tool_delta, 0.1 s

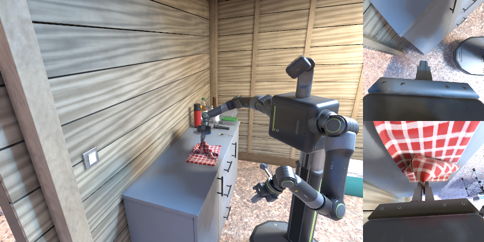R 128 719 1517, -22 77 -60, 94 0 -34, 7. L 292 670 755, -41 83 37, 89 29 34, 0. Camera 830, -2 34 94, 100 6 0

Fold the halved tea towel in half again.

R476498496499500501501 L500500500500500500500
